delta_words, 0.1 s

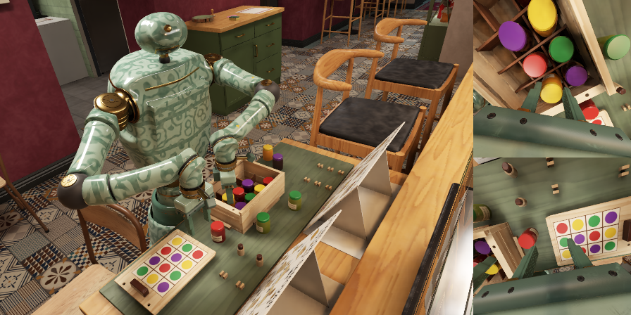R -157 680 696, 0 100 0, -62 0 -79, 58. L -74 716 861, 0 100 0, 11 0 -99, 41. Base. Camera 813, -4 55 84, 100 7 0

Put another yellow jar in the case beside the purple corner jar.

R right 0 L right 1 down 14 tipnear 1 ccw 1 open 14 B500500500
